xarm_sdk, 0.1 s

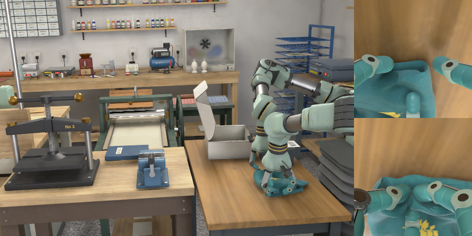R 448 -51 27, -2 8 -100, -98 17 3, 4, tips 0 -11 143, 8 4 142, -8 4 141. L 454 81 29, -3 -16 -99, 83 55 -11, 51, tips 0 34 147, 29 -17 146, -29 -17 146. Base. Camera 857 1247 622, -7 -96 -27, -100 8 -3
right.set_servo_cartesian([448.4, -50.6, 27.1, 178.3, 4.3, -100.2])
right.set_gripper_position(22)
right.move_thumb(0.0, -11.3, 143.1)
right.move_index(8.2, 3.9, 141.9)
right.move_middle(-8.3, 3.8, 141.1)
left.set_servo_cartesian([453.9, 80.6, 29.1, -173.6, 6.6, 124.1])
left.set_gripper_position(306)
left.move_thumb(0.0, 33.8, 146.5)
left.move_index(29.1, -17.0, 146.5)
left.move_middle(-28.9, -16.5, 146.5)
base.move(0.0, 0.0, 0.0)

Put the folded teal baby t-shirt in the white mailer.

right.set_gripper_position(37)
right.move_thumb(0.0, 5.6, 132.8)
right.move_index(-12.8, -8.0, 125.9)
right.move_middle(11.8, -6.9, 126.8)
left.set_servo_cartesian([453.4, 80.6, 24.3, -173.6, 6.7, 124.1])
left.set_gripper_position(309)
left.move_thumb(0.0, 34.3, 146.8)
left.move_index(29.2, -16.6, 146.7)
left.move_middle(-29.2, -16.6, 146.6)
base.move(-0.1, 0.0, 0.0)
